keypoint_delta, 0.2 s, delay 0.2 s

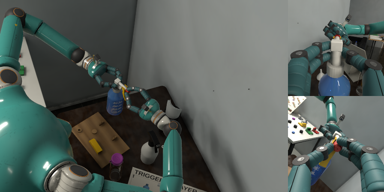R 80 1232 865, -73 0 69, 56 -58 59, 6, tips 0 -12 145, 12 10 146, -12 13 146. L 28 1245 919, 75 -9 -65, -65 -1 -76, 13, tips 0 16 145, 12 -14 146, -12 -14 146. Base. Camera 2300, 9 82 57, 99 -11 0

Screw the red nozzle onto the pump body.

R500498500500484501498518499t500509497i500494497m500492497 L501499499507500510491500491t500473486i500526486m500522489 B500500500
